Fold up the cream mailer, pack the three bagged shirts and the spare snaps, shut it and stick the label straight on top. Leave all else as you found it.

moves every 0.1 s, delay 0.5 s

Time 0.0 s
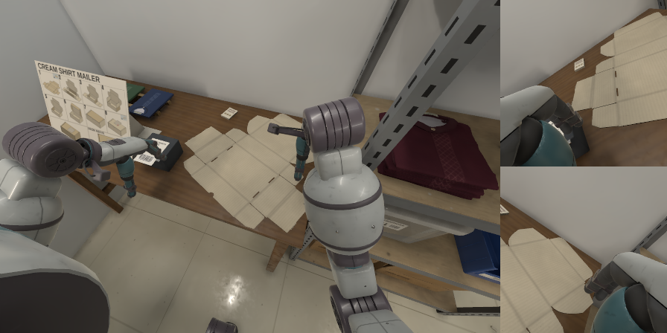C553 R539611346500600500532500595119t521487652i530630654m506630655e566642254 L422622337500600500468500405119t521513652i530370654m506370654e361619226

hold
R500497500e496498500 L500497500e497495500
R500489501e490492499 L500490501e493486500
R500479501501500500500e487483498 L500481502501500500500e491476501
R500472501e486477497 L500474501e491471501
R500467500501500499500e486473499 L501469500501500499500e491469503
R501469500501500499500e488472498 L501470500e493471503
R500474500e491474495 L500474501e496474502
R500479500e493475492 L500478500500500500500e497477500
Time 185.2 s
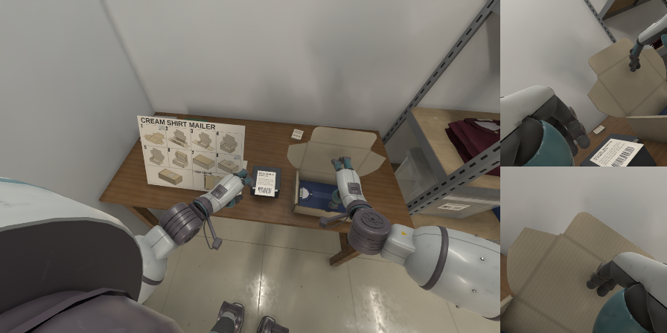C553 R575645346507589546513453588119t521475646i530640647m506641648e659581232 L494650339535582546450558435037t521471653i530413654m506413655e381634217

R464470501489487500500
R463472503494483500500
R463473504496482500500e493481529
R464475504497482500500e493480528
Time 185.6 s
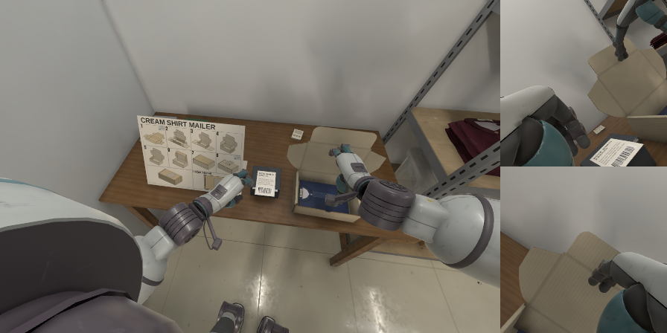C553 R567632342502597525511475596119t521472644i530643645m506644646e660569244 L494651339535582546450557435037t521471653i530413654m506413655e382633217

R464475505497481500500
R464476505497481500500
R466477505497482500500
R478485503498488501500
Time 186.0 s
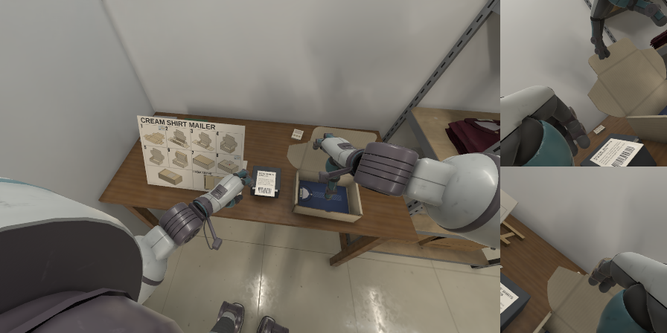C553 R551619342500599511490489599119t521472644i530643645m506644646e657563257 L494651339535582546450557435037t521471653i530413654m506413655e382634217

R491494501
hold
hold
hold
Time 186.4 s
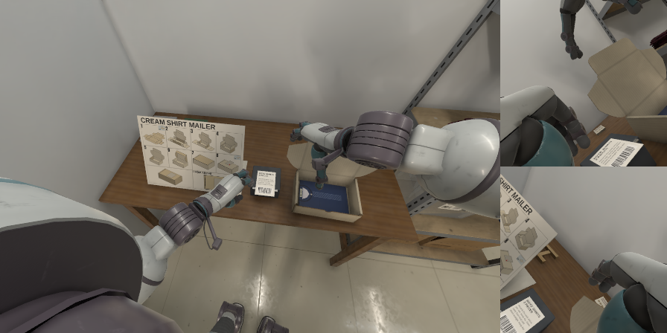C553 R538610343499600508467492594119t521472644i530643645m506644646e653555268 L494651339535582546450557435037t521471653i530413654m506413655e382634217

R500500501
R500501502
hold
hold
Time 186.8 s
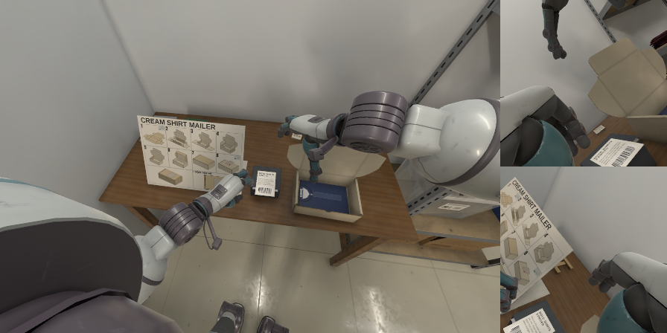C553 R534607344497600506461493592119t521472644i530643645m506644646e652554270 L494650339535582546450557435037t521471653i530413654m506413655e381633217

hold
hold
B502501506
B506503517
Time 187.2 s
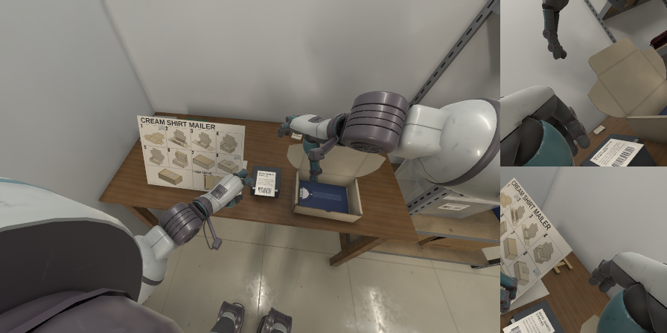C553 R534608344497600506461493592119t521472644i530643645m506644646e652555270 L495651339535582546450557435037t521471653i530413654m506413655e381633217

R499501501 B512506530
B516508542
B520511553
B524513563
B527514570
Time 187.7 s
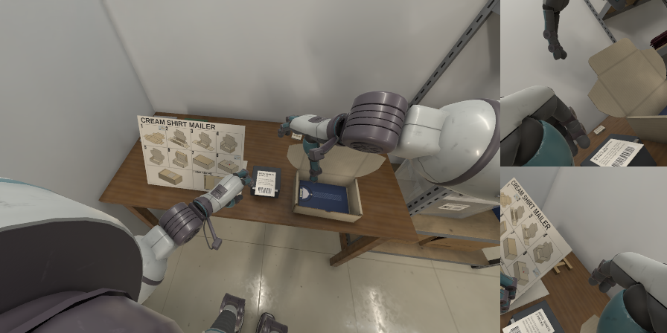C553 R534607345497600506461493592119t521472644i530643645m506644646e652555270 L494650339535582546450558435037t521471653i530413654m506413655e381634218

B528515576
B529517580
B530517582
B530517582
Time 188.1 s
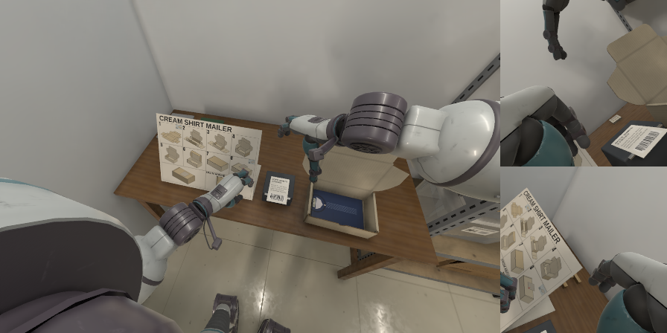C553 R534608344497600506461493592119t521472644i530643645m506644646e652555270 L494650339535582546450557435037t521471653i530413654m506413655e381633217

B529516579
B528516575
B526514568
B522512560
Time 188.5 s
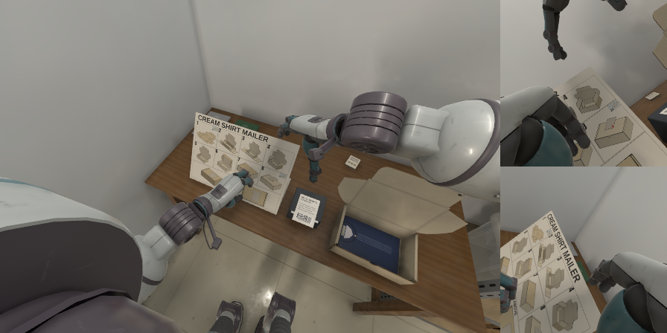C553 R534608344497600506461493592119t521472644i530643645m506644646e650555276 L494650339535582546450557435037t521471653i530413654m506413655e381633216

B518510550
B514508539
B510505527
B506502514
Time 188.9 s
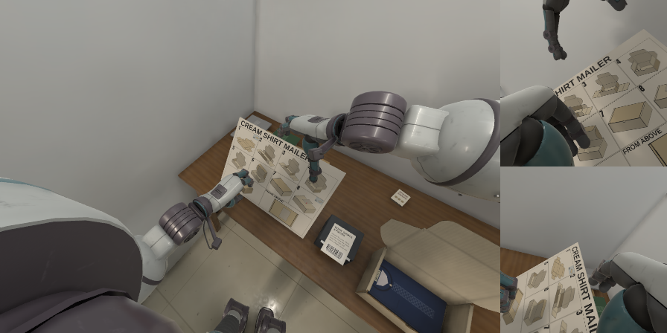C553 R534608344497600506461494592119t521472644i530643645m506644646e652555270 L494651339535582546450557435037t521471653i530413654m506413655e381633217

hold
hold
hold
hold
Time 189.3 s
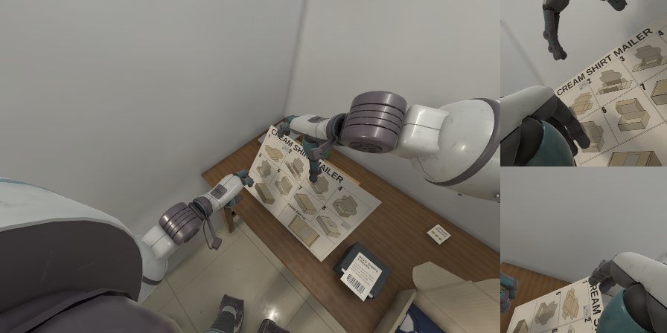C553 R534608344497600506461494592119t521472644i530643645m506644646e652555271 L495651338535582546450557435037t521471653i530413654m506413655e381633217

hold
hold
hold
hold
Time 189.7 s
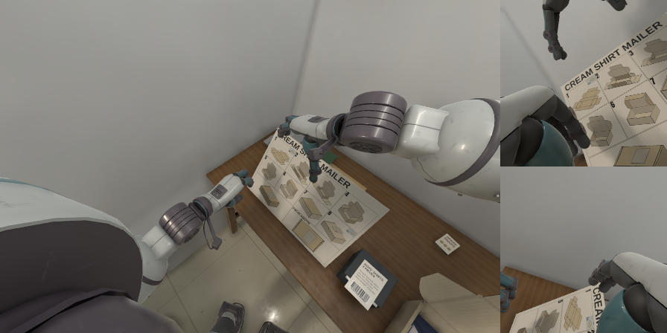C553 R534608344497600506461493592119t521472644i530643645m506644646e652555270 L494650339535582546450557435037t521471653i530413654m506413655e381633217

hold
hold
R513500517500498500500
R527499534499495499500
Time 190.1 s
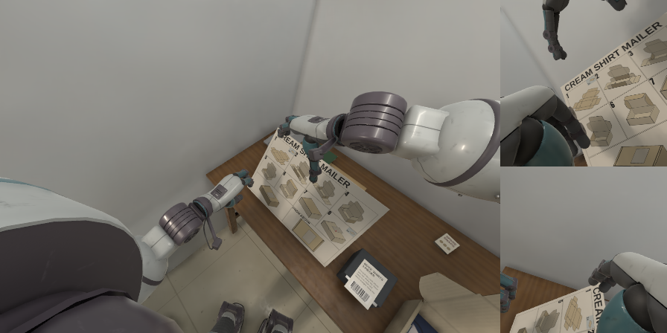C553 R534608344497600506461493592119t521472644i530643645m506644646e652555270 L495651339535582546450557435037t521471653i530413654m506413655e382633217

R536499544499494499500
R536499544499494500500e503488497
R534500543499494500500e501489500
R533499543499494500500e499491503
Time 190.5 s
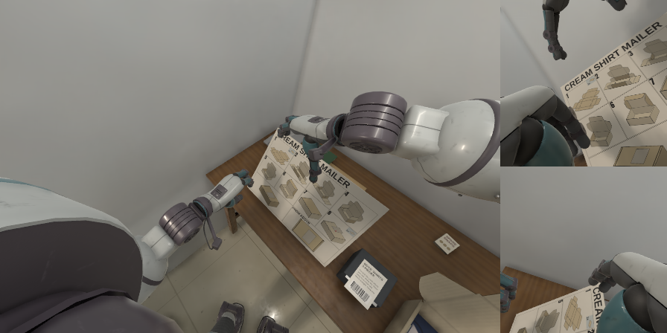C553 R534608345497600506460493592119t521472644i530643645m506644646e653555269 L494650339535582546450557435037t521471653i530413654m506413655e381633217

R533500542499494499500e497495506
R535503541499494499500e496498508
R534509541500494499500e494502511
R531515541500494500500e492506514
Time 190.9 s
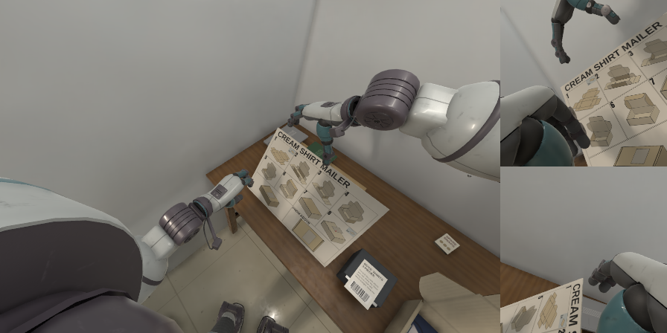C553 R548608362498600504453496588119t521472644i530643645m506644646e654550268 L494651339535582546450557435037t521471653i530413654m506413655e381633217

R527525536499494499500
R525532532499495499500
R519539526500495499500
R513546520500495499500
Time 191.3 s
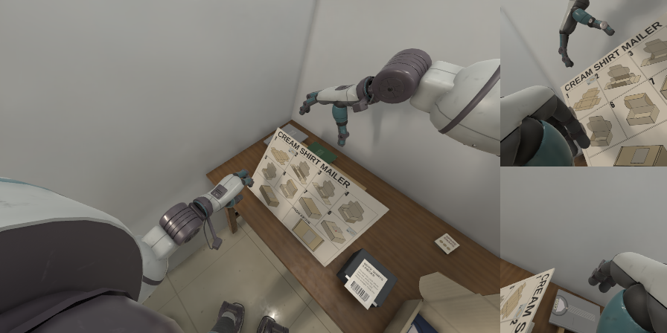C553 R563609381499600502444498583119t521472644i530643645m506644646e652549271 L495651339535582546450557435037t521471653i530413654m506413655e382634217

R506551512500496499500e488524510
R503553508e489523507
R500553505e489523505
R498555503e489526504
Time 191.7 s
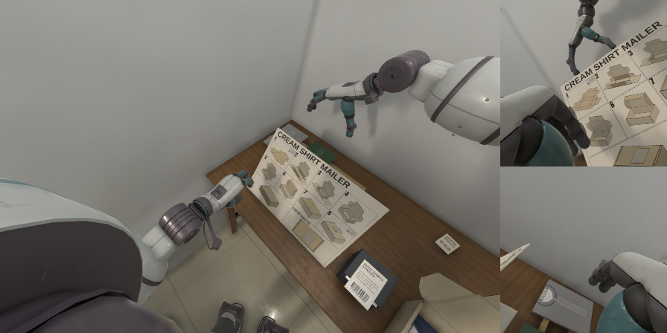C553 R573621394499600500437500578119t521472644i530643645m506644646e647555278 L494650338535582546450557435037t521471653i530413654m506413655e381633217

R497554502e488526504
R498551502e488525504
R498532502
hold
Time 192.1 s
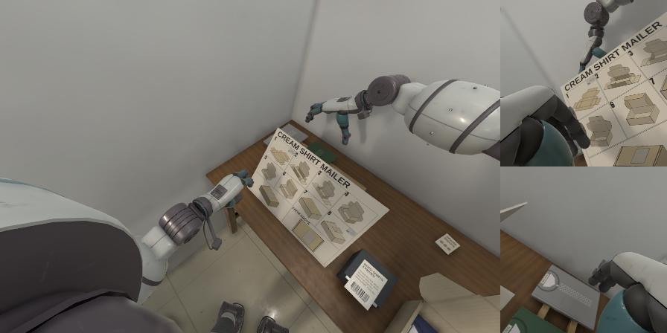C553 R575643399500600499434500575119t521472644i530643645m506644646e642565282 L494650339535582546450557435037t521471653i530413654m506413655e381633217

hold
hold
hold
hold
